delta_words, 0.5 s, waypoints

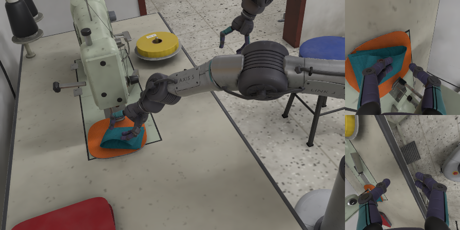R 113 482 848, -42 91 4, 90 42 -9, 39, tips 0 -25 96, 8 25 97, -8 25 97. L -186 545 615, -73 68 6, -67 -74 6, 25, tips 0 16 96, 8 -21 98, -8 -21 98. Camera 594, -6 64 77, 100 10 0

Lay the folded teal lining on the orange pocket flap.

R right 0 open 1t500500500i500500500m500500500 L right 56 up 12 away 1 ccw 5 tipright 5 close 5t500500500i500505499m500505499
